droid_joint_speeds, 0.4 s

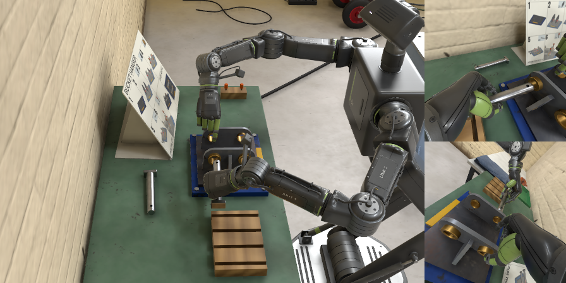R joints 90 15 -83 59 115 -71 -50, 559 17 963, -1 1 -100, -2 100 1, 41, tips 15 8 124, 15 85 126, 6 43 74, -10 40 66, -21 40 59. L joints 65 62 -61 94 89 -53 37, 553 245 934, -8 -56 -82, -100 3 7, 9, tips 16 -30 124, 15 -63 125, 7 -45 63, -10 -43 56, -22 -41 51. Torso joints 366. Base. Camera 646 1501 2072, -4 -79 -61, -100 3 3

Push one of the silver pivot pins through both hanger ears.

[0.00, 0.00, 0.00, 0.00, 0.00, 0.00, 0.00, 0.57, 0.000, 0.000, 0.000, 0.000, 0.000, 0.000, 0.000, 0.000, 0.000, 0.000, 0.000, 0.000, 0.000, 0.000, 0.000, 0.00, -0.01, 0.00, 0.02, 0.00, -0.01, 0.00, 1.00, 0.000, 0.000, 0.000, 0.000, 0.000, 0.000, 0.000, 0.000, 0.000, 0.000, 0.000, 0.000, 0.000, 0.000, 0.000, 0.000, 0.000, 0.000, 0.000]
